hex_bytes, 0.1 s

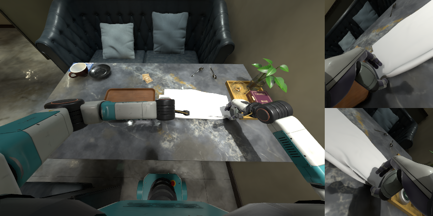R 371 525 293, -1 100 -1, -1 1 100, 40, tips 15 20 122, 24 75 123, 6 75 123, -9 31 78, -18 32 70. L 23 524 305, 0 100 -1, 1 -1 -100, 40, tips 15 -20 122, 24 -75 123, 7 -75 123, -9 -32 78, -18 -32 70. Camera 563, 0 85 53, 100 0 0

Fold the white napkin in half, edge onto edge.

7F68467587FF80080F9288008008008007EC80080080080080080080080080080080877975C8008007FB919800800800800800800800800800800800800800800800
